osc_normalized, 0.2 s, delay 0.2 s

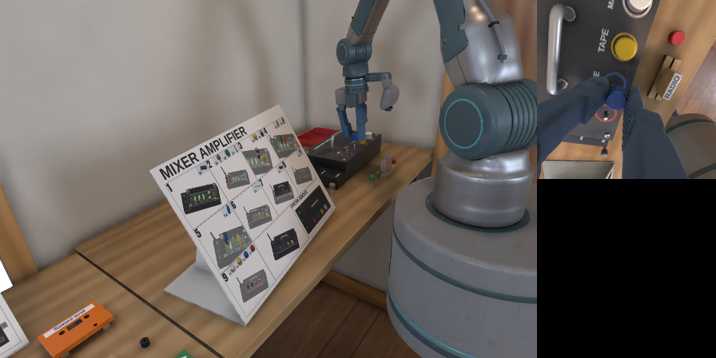R 401 -283 909, -11 0 -99, -99 -3 11, 23. Base. Camera -46 691 1282, 58 -69 -43, -78 -62 -7

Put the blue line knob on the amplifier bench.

[-0.078, -0.114, 0.041, 0.000, 0.000, 0.000, 1.00, 0.000, 0.000, 0.000]
